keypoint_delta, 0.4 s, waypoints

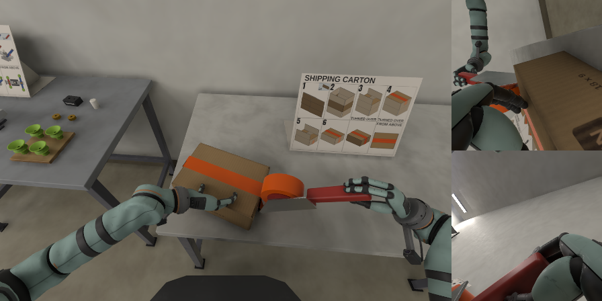R 270 382 204, -86 30 41, -28 -95 12, 20, tips 13 16 105, 18 48 104, 4 50 104. L -24 506 268, 35 56 75, -92 5 39, 81, tips 13 11 103, 18 -85 105, 3 -90 105. Base. Head 0 45. Camera 620, 0 77 64, 100 0 0

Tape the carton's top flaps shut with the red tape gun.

R498442503516531485516566485t506539485i499486494m500493496 L499507501508500495490503503t513491502i506512502m499500500 B500500500
